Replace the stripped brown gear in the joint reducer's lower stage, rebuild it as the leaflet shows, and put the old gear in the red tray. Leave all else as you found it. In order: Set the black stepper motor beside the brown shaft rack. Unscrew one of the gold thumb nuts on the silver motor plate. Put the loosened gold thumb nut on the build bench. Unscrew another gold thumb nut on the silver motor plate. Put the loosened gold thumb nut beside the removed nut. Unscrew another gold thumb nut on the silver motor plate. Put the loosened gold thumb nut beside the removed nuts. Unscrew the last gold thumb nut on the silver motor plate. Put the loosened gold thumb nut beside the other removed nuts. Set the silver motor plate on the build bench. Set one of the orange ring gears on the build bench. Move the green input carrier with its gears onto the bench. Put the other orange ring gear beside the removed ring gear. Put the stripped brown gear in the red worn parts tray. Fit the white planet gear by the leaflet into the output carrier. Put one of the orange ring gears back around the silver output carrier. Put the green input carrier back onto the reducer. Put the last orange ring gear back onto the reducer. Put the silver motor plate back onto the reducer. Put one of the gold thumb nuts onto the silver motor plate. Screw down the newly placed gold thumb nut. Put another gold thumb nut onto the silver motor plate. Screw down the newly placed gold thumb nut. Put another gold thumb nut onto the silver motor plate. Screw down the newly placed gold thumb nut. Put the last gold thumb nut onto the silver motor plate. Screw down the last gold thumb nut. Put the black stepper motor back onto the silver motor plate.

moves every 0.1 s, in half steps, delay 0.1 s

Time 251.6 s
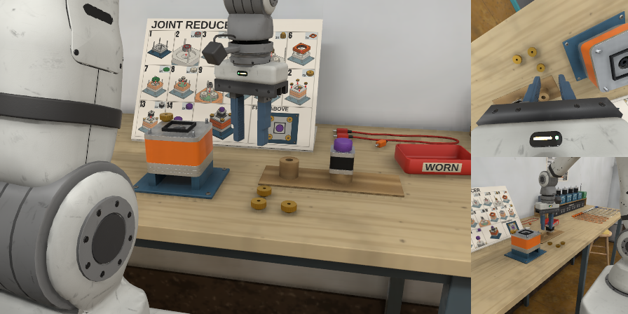C520 R504561428501600499419502559035e473449358

R476482515500540500500
R476482515500540500500
R474482515500540500500
R476482515500542500500
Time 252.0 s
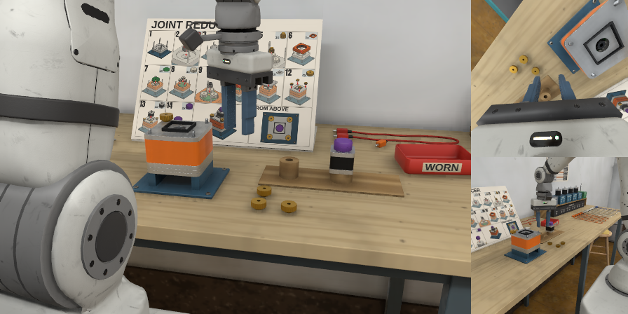C520 R499557431500600498439502579035e471448357

R476480515500540500500
R476480515502540500500
R476482515502540500500
R476482515500540500500
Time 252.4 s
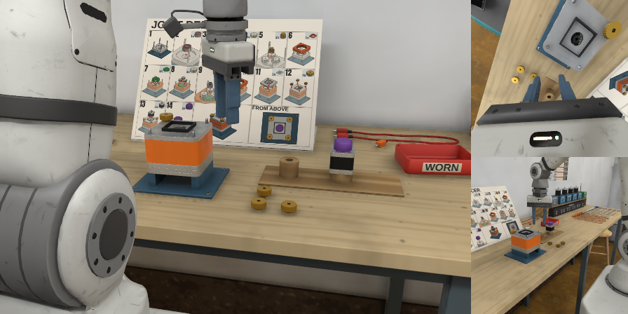C520 R494554434500600499465501594035e469448357

R478484516500540502500
R476486515500540502500
R476488515500540500500
R476490515500540500500
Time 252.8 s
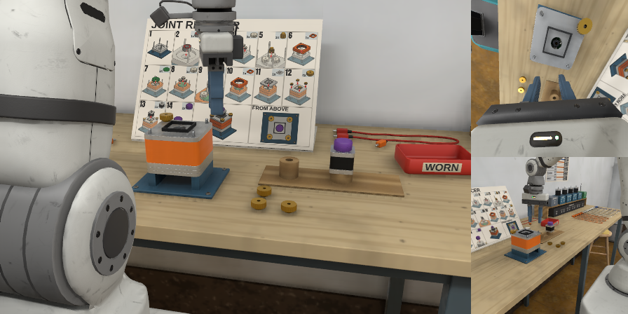C520 R489550438499600499493501600035e468448357

R474494517500540500500
R474496517500540500500
R474498517500540500500
R474500517500540500500
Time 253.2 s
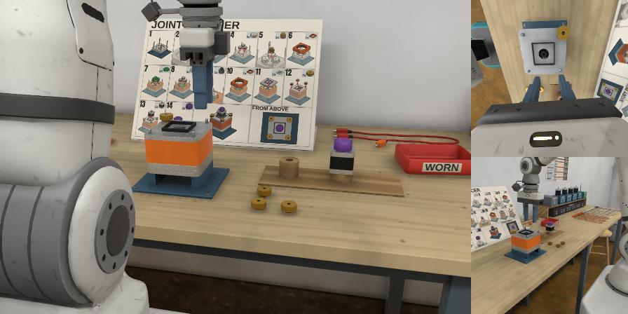C520 R484549441499600499521501598035e467448359

R474500517500540500500
R472500517500540500500
R474500517502540500500
R474500515502540500500
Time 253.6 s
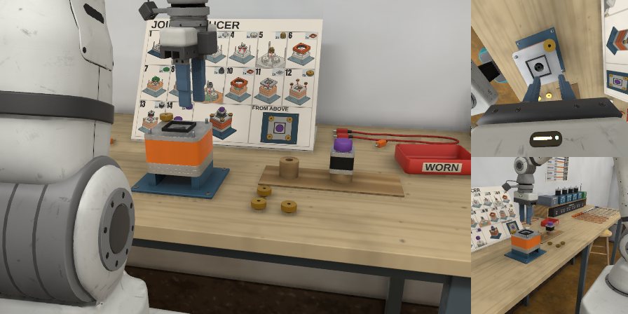C520 R479549444499600499548501588035e465449361

R474502515500540500500
R474502517500540500500
R474504517500540500500
R474504515500540500500
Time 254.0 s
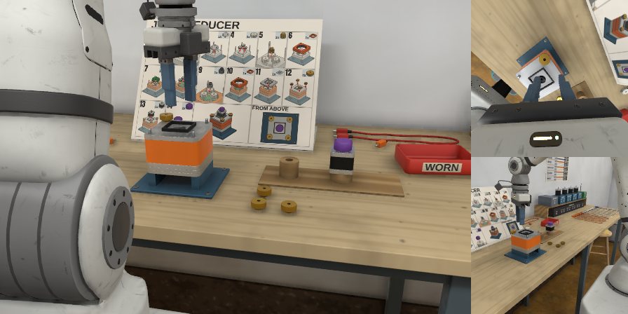C520 R473550448499600500571501570035e464450363

R474504515500540502500
R476506515500540500500
R480508514500540500500
R485514508502536500500
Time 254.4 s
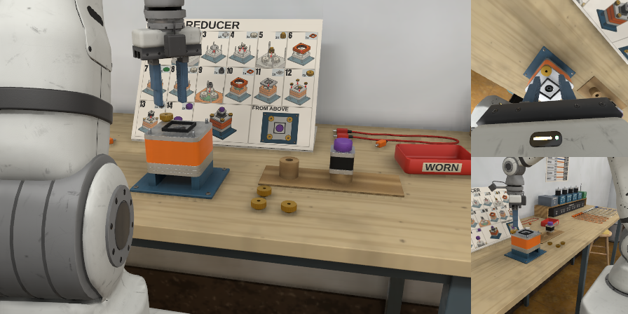C520 R468551451499600499588501547035e463451366

R489518505502530500500
R496518502500522500500
R498514502500516500500
R500508500500510500500
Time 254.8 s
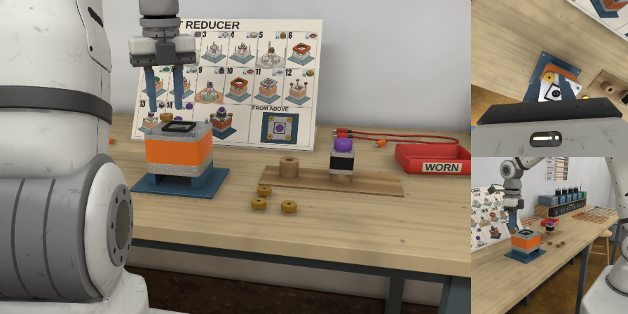C520 R466554452499600500596501529035e462452368

hold
hold
hold
R500506500
R502512500
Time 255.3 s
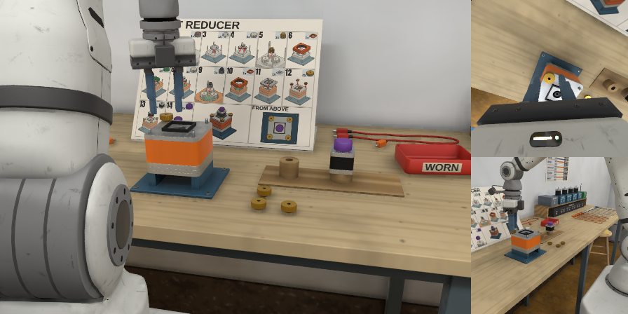C520 R466555452499600500597501526035e462452369

R502514500
R500512500
hold
hold
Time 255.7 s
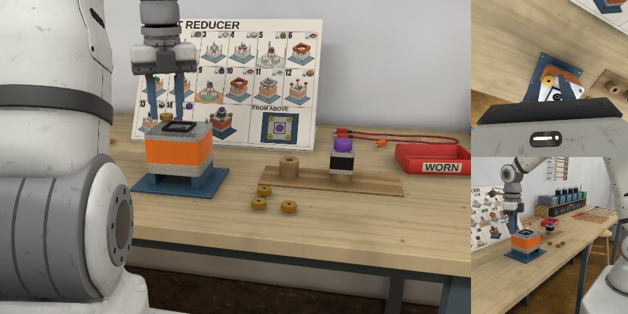C520 R467558452499600500597501526035e462452370

hold
R500498500500500500495
R500498502
hold
hold
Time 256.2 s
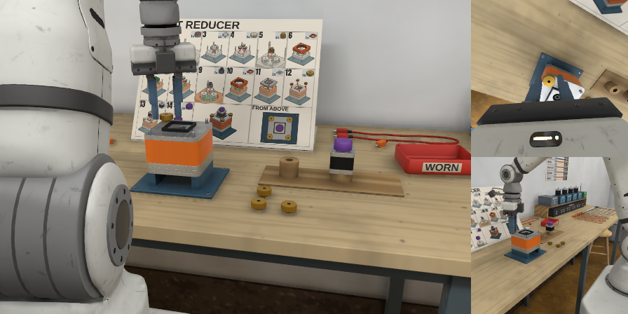C520 R466558452499600500597501526030e462452370

hold
hold
hold
R500498500500500500470
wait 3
R502500500
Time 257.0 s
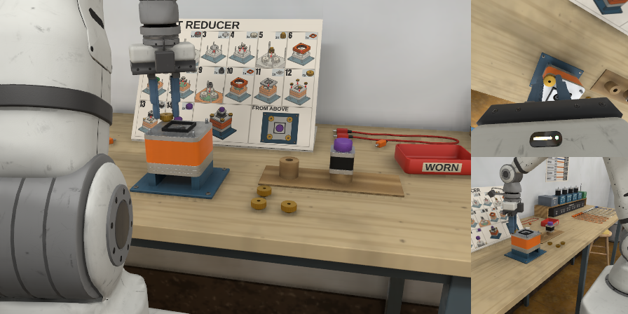C520 R466557452499600500597501526024e462452370

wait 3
R500500500500492500500
R500500500500484500500
R500500500500476500500
R500500500500468500500
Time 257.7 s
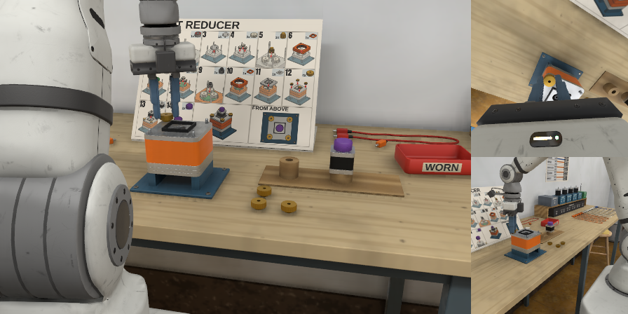C520 R466557452499600500595501531023e462452370

R500500500500458500500
R500500500500448500500
R500502500500434500500
R500502500500422500500
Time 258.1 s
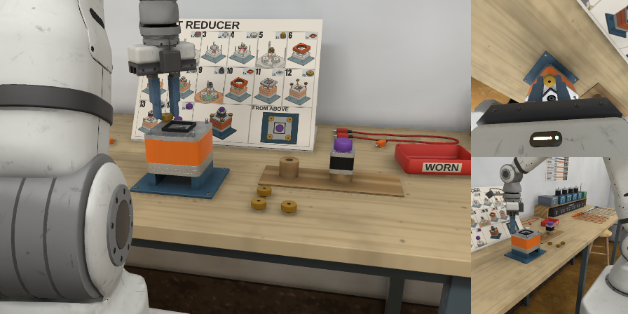C520 R466557452499600500583501556023e462452370

R500502500500408500500
R500502500500396500500
R502502500500390500500
R502502500500390500500
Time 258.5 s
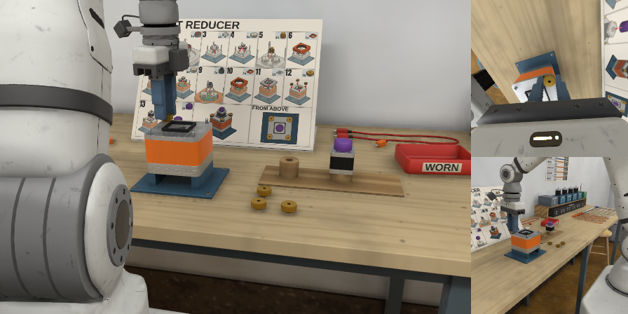C520 R466557452499600499534501594023e462452370

R502502502500390500500
R502502502500390500500
R504502502500390500500
R504502502500390500500
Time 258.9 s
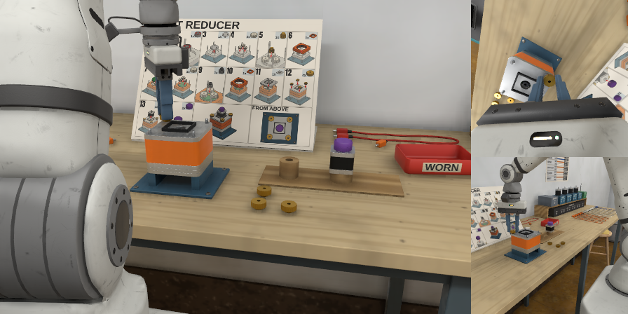C520 R466557452500600499458501591023e462453370

R504502504500390500500
R504502504502390500500
R502502504502390500500
R502500504502388500500
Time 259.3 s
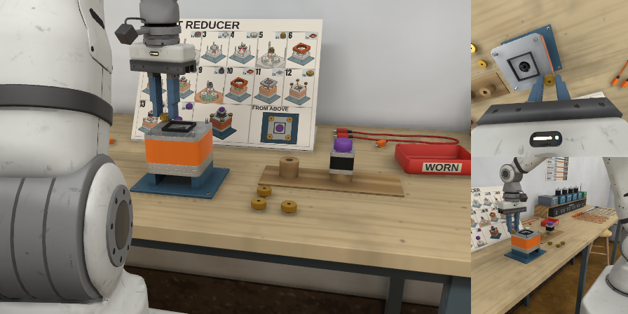C520 R466557452501600498406501535023e462453371

R501500506502388500500
R501500506502390500500
R499500506502390500500
R499500506502390500500
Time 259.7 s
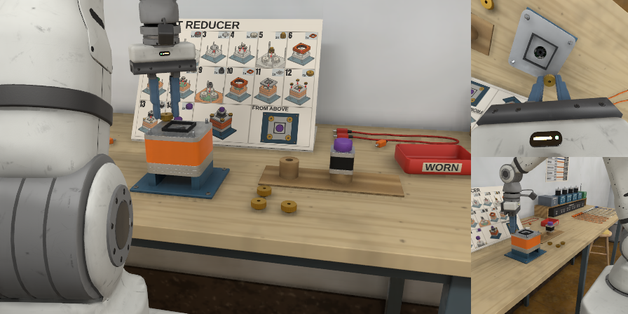C520 R466557451502600499409501459023e462453371

R499502506502390502500
R499502506502390502500
R498502504500390500500
R498502504500390500500
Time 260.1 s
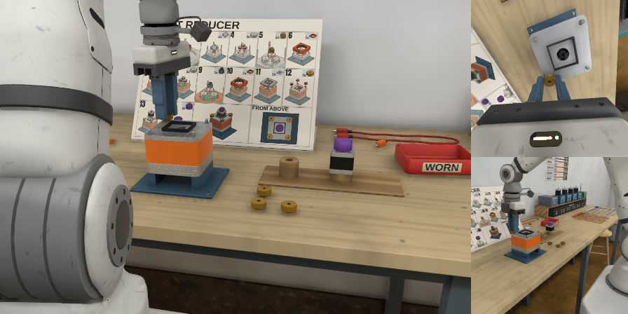C520 R466557451501600501464501407023e462453370

R498502504500390500500
R498502504500390502500
R498502504500388502500
R498500502500390500500
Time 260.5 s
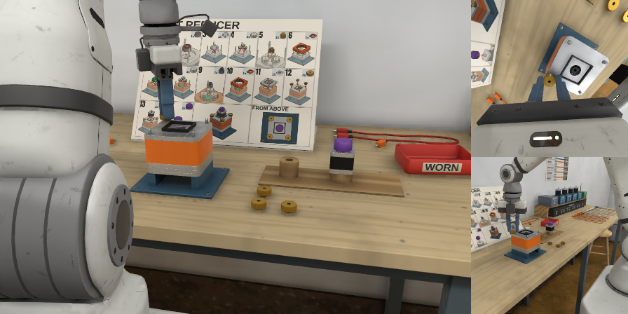C520 R466557451500600501539501408023e462452370

R498500502500400500500
R498500502500416500500
R498500502500448500500
hold
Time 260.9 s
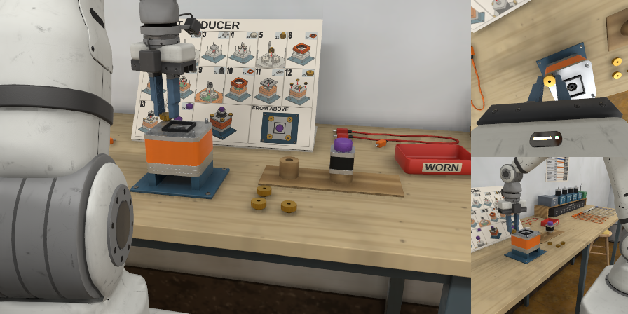C520 R466557452499600501589501455023e462452370

hold
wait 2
R498500500500500500515
R498500500500500500509
hold
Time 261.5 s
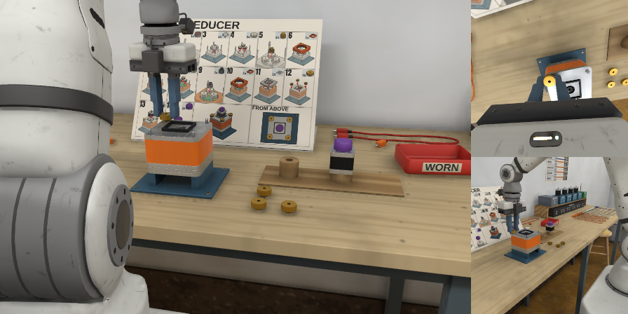C520 R466557452499600501593501464023e462452370

R498500500500502500500
R500500500500518500500
R500500500500550500500
R500500500500580500500
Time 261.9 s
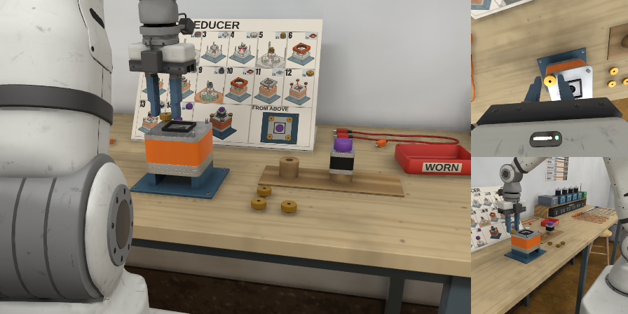C520 R466557452499600501592501460032e462452370

R500500500500598500500
R500500500500606500500
R500500500500608500500
R500500500500610500500
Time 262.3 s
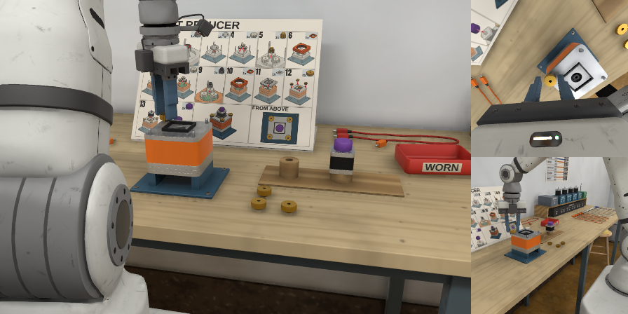C520 R466557452500600501550501413032e462453370

R500500500500610500500
R500500498500610500500
R500500498500610500500
R500500498500610500500
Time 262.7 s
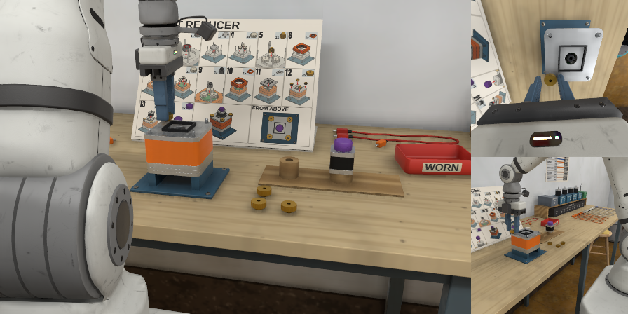C520 R466557452501600501475501403032e462453371

R500500500500610500500
R500500500500610500500
R500500500500610500500
R500498500500610500500
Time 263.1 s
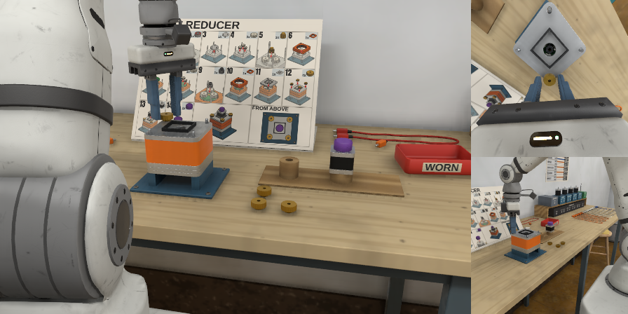C520 R466558452502600500414501449032e462453371

R500498500500610500500
R500500498500610500500
R500500498500610500500
R500500500500610502500
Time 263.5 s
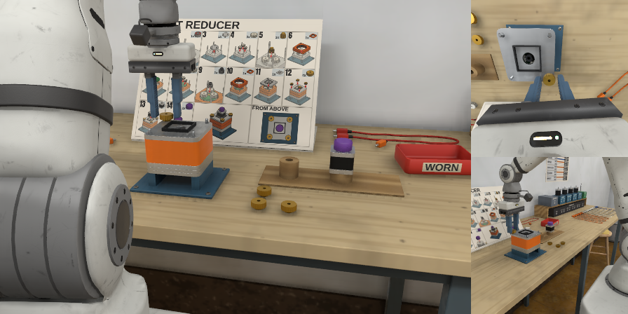C520 R466557452501600499403502524032e462453371

R500500500500610502500
R500502500500610500500
R500500500500610500500
R500500500500610500500
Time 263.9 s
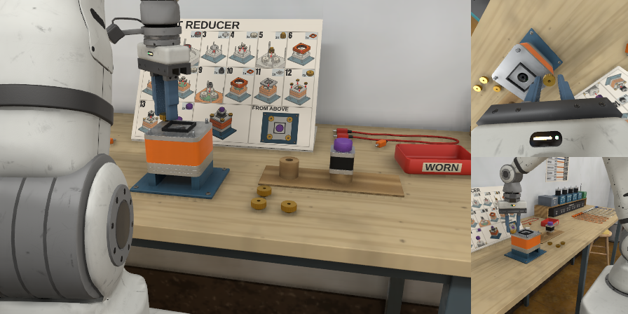C520 R466558452500600498448501585032e462453371

R500498500500610500500
R500500500500610500500
R500500500500610500500
R500500500500610500500
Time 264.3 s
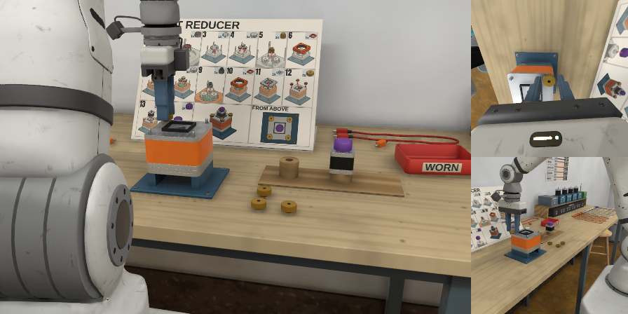C520 R466558452499600499522501597032e462453370

R500500500500610500500
R500500502500604500500
R500500502500594500500
R500500500500568500500
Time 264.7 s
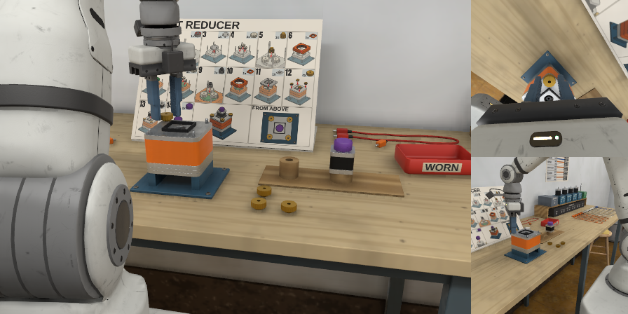C520 R466558452498600500584502555032e462453370

R500500500500534500500
R500498500
hold
hold
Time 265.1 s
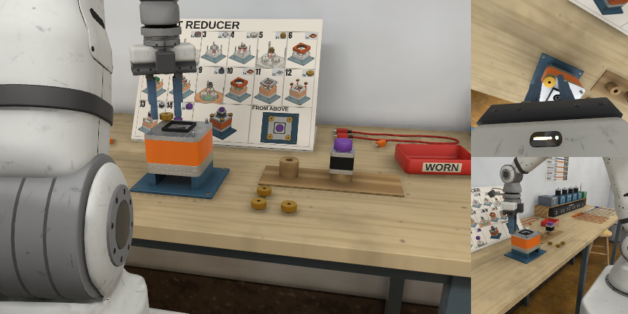C520 R466558452498600500596502526032e462453371

R500500500500500500495
hold
hold
R500500498500500500495
hold
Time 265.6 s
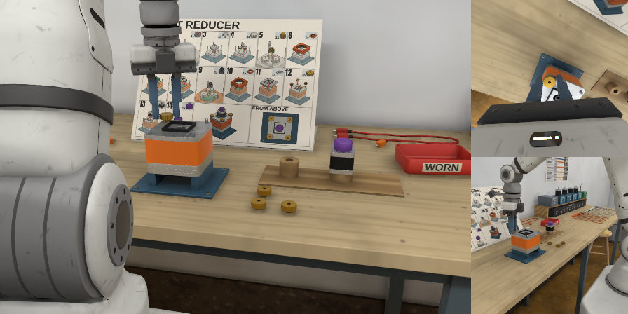C520 R466558452498600500596502526027e462453371

R500500498500500498495
hold
R500500498500500500495
hold
